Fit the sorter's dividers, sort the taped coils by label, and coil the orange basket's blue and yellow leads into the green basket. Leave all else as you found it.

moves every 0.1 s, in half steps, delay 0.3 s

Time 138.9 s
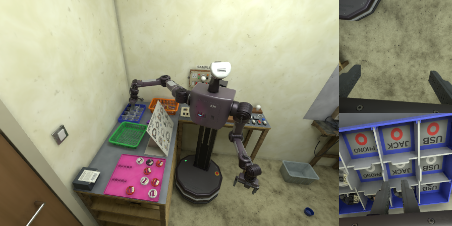C536 R405731574478598501492499400018e492648579 L629762389500600500589500455110e635723475

R523494372495436503500
R524496376498436502500
R525496381500436502500e467498481
R523494382500434502500e462504478
R520494384500434502500
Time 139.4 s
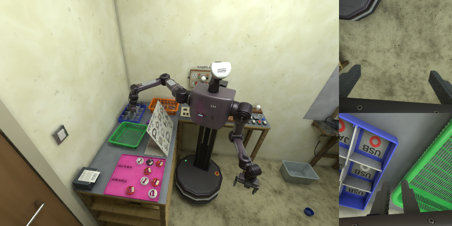C536 R410730538481597485550496414018e489646578 L629762388500600500589500455110e635723475

R519496390499436504500
R516496393501436504500
R513498397501436504500
R511498398501436506500
R508498402499436506500
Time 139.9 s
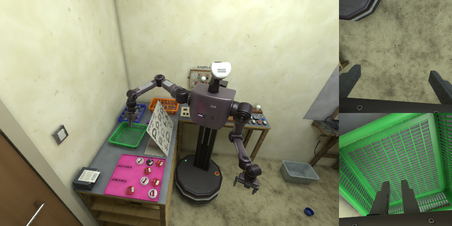C536 R415729506491597477592499461018e476645569 L629762388500600500589500455110e635723475

R507498406498436508500
R505500409500436510500
R504500413500436510500
R501500415498436510500
R499500418498436512500
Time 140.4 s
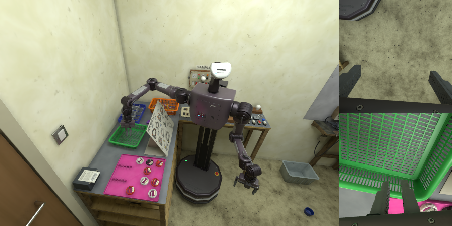C536 R416729476501597474596506529018e461647552 L629762388500600500589500455110e635723476

R498502422500436512500
R497502424499436514500e473508423
R497504426499436514500e479500422
R497504428499436516500e484504421
R500504431501438516500
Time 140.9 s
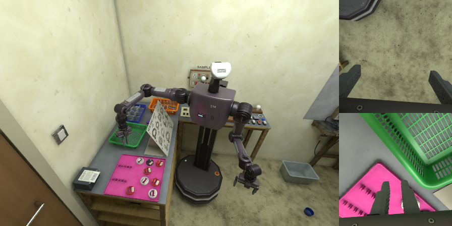C536 R415730455506597476565515575018e452652532 L628762388500600500589500455110e635722476

R508506434501438515500
R512506435501436515500
R519506439503436517500
R529506441503436517500
R540504443503436515500
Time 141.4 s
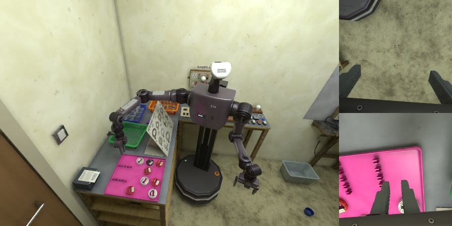C536 R415733435507598480507519598018e449653511 L629762388500600500589500455110e635723476

R550504447503438513500
R560506447503438513500e509484447
R573504444506436511500e517476438
R584498440508438510500e519480428
R592494433509448508500e529474418
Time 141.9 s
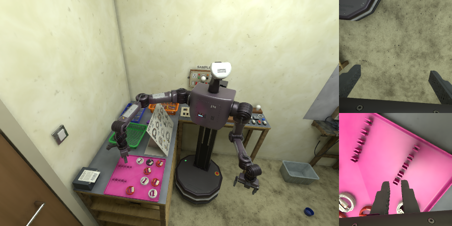C536 R427735419503599487446513583018e451651495 L629762388500600500589500455110e635723476

R598492431509460506500e542472409
R593496434511474504500e553480403
R579506445512486502500e558488410
R548514465
R521520486
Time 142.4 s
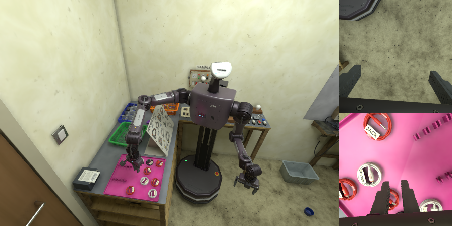C536 R451735400501600497415502552018e460644473 L629762388500600500589500455110e635723476

R506516501500500500500
hold
hold
hold
hold
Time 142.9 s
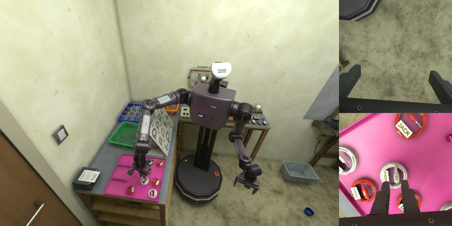C536 R458738395500600500413500550018e466645465 L629762388500600500589500455110e635723476

hold
R499500504
hold
R499498504
hold
hold
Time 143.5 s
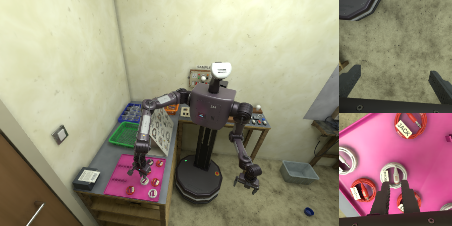C536 R458738395500600500413500550018e466645465 L629762388500600500589500455110e635723476

hold
R502510502
R502522502
R502536502
R502544502
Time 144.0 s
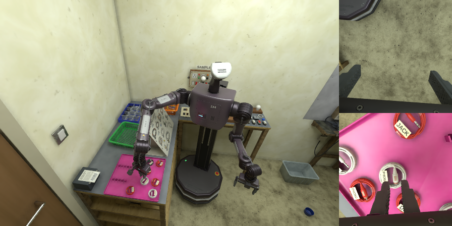C536 R458739396500600500413500550018e466645465 L629762388500600500589500455110e635723476

R502536502
R501522504
R502510502
hold
hold
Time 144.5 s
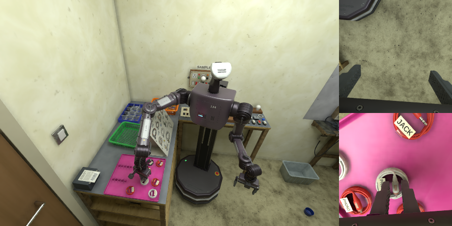C536 R458749396500600500413500550018e467651464 L629762388500600500589500455110e635723476

R502498502500500500482
hold
R502500502
hold
hold
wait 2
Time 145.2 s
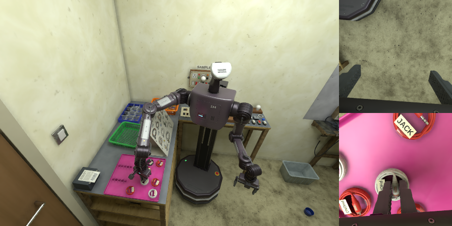C536 R458749396500600500413500550011e467651464 L629762388500600500589500455110e635723476

hold
R502486502
R497468504
R480444510498504500500
R455434519498510500500
R422448523498522498500
R394470527497534495500
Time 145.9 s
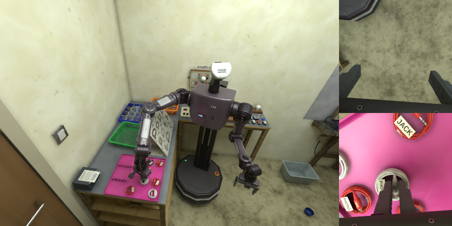C536 R457745396500600500414500550010e465647466 L629762388500600500589500455110e635723476

R384488535493546492500
R389496542493554492500
R403498543492558490500
R417496544490560490500
R431496547492562490500
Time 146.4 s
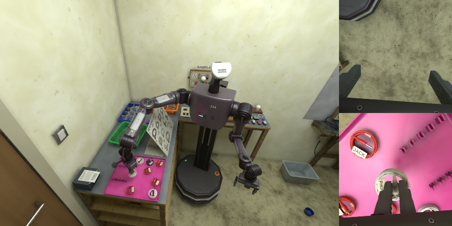C536 R431735403504600496434506575010e461647471 L629762388500600500589500455110e635723476

R442496551492564490500
R460498557492562490500
R472496566492562488500
R485492572494560489500
R497488575496556491500
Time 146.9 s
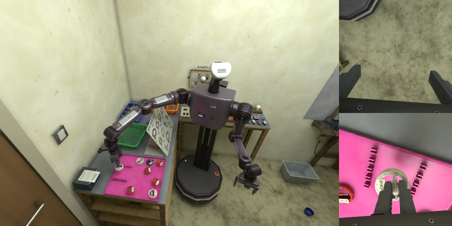C536 R410735416508598484489517598010e455651482 L629762388500600500589500455110e635723476

R508484579496554491500
R515482585498556491500
R519480596500556492500
R521476605499558494500
R523476615501556494500
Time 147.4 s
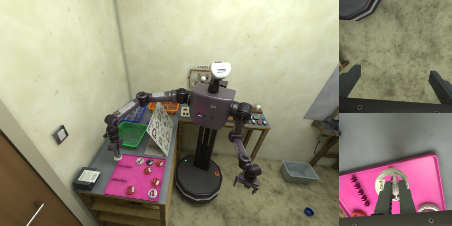C536 R407732437505597474544521587010e450653516 L628762388500600500589500455110e635723476

R526476622503554495500
R526480622503552495500
R524484621503548495500e554494595 Le500500500
R521490625503542496500e559500588
R517496626503538496500e564488577
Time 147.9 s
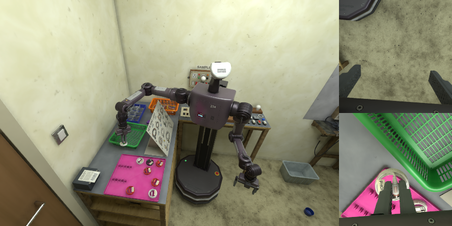C536 R413727468496597475584517552010e459649549 L629762389500600500589500455110e635723476

R510500627505536495500e559466561
R504502626505532497500e557466551
R498504626504530499500
R494506625505526497500
R492508629507522497500
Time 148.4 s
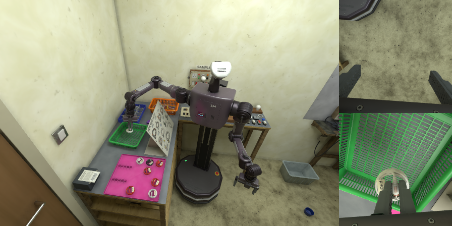C536 R417725504491598481598512516010e477644569 L629762389500600500589500455110e634723476

R486504628509522498500
R484502625509518498500e520490510
R482502625507514495500e509494504
R480502627507512495500
R478504624508510493500
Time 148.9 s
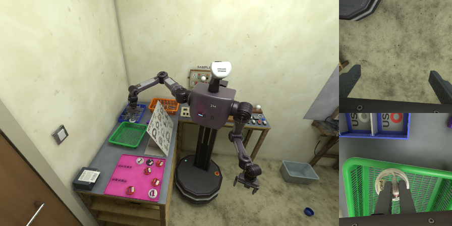C536 R414727539490599489599510493010e487639576 L629762389500600500589500455110e634723476

R478504616508506491500
R480504608508502493500
R484504599508500493500
R487502591505498495500
R488506585505498497500
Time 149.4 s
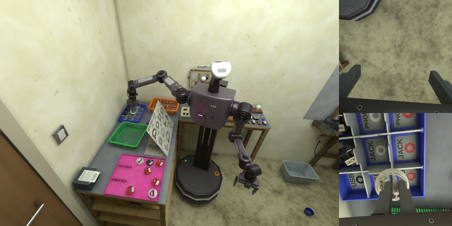C536 R408729573496600496599504485010e481637572 L629762389500600500589500455110e635723475

R490512578504500499500
R494518550
R497520522502500500500
R500512508
hold
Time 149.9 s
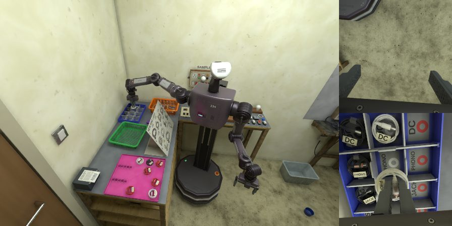C536 R404732596500600499599500486010e469642562 L629762388500600500589500455110e634723475

hold
hold
hold
R504498499
R507498497
hold
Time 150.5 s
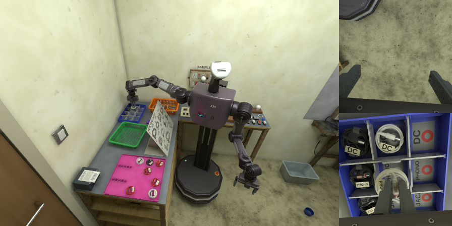C536 R404734598500600500599500486010e468644561 L629762388500600500589500455110e634723475

hold
hold
R500514498
R501534496
R501552496
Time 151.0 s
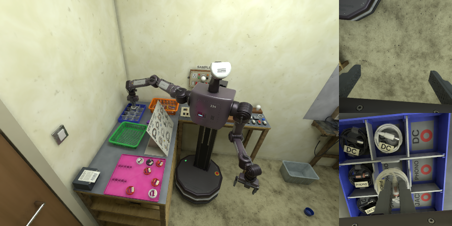C536 R404734598500600500599500486010e469643562 L629762388500600500589500455110e634723475

R502560500
R502546500
R502526500500500500510
R504510499500500500509
hold
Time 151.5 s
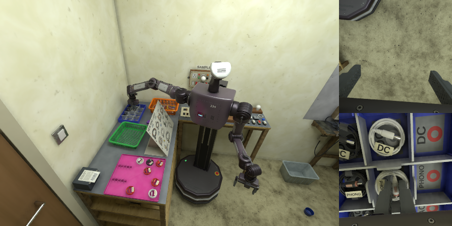C536 R404748597500600500599500486010e467650560 L628762388500600500589500455110e634723475

R504498501
hold
R502498500
hold
hold
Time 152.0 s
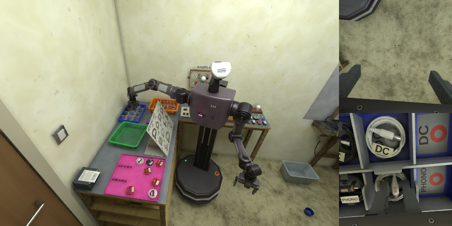C536 R404749597500600500599500486020e467650560 L629762388500600500589500455110e634723475

L502498500
R504488501e502494500 L502490500e502488500
R504472501e502478500 L502474500e502472500
R502456500e502462502 L502460500e502462500
R504448499e502456502 L502452500e504460499
R504450499e502458502 L504452501e504460499
R504456499e500462500 L502458500e502460500
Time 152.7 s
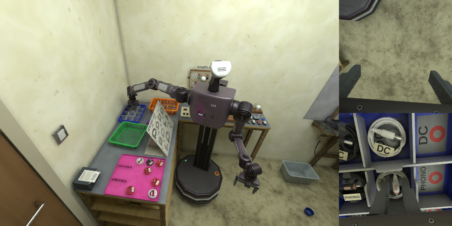C536 R404745597500600500599500486019e467646560 L628757388500600500589500455110e635718475

R502468500e498468498 L502470500e500460502
R502484500e498480498 L502486500e497470504
hold
hold
hold
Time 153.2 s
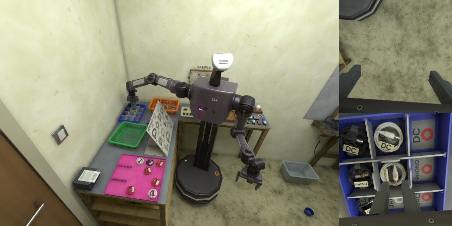C536 R404734597500600500599500486019e467636560 L629747388500600500589500455110e635708475

hold
hold
B508503500
B521509500
B531513500
B532514500
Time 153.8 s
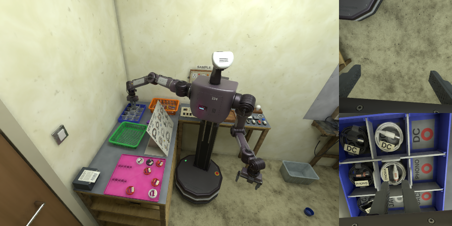C536 R404734597500600500599500486019e467636559 L629747388500600500589500455110e635708474

B524510501
hold
hold
hold
hold
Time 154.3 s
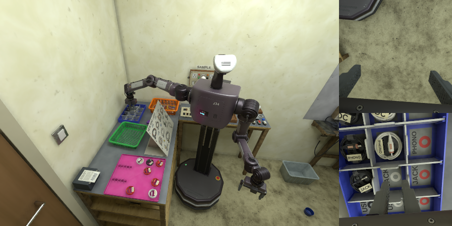C536 R402733579500600501599500486019e466636544 L628748371500600501589500455110e634708460

hold
hold
hold
hold
hold
